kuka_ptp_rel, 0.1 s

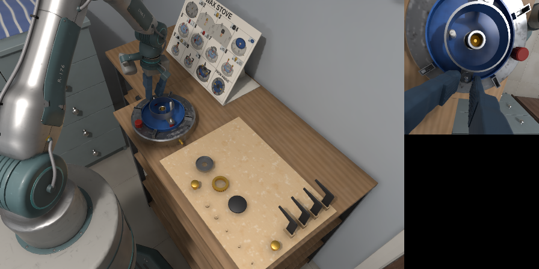R joints -27 46 101 8 41 -57, 495 259 91, -15 3 -99, -96 23 15, 20. Torso joints 247. Camera 70 -460 893, 43 45 -78, 72 -69 -1

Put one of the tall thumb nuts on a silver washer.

PTP_REL {A1 -0.01, A2 -0.89, A3 0.27, A4 -0.09, A5 0.60, A6 0.14}
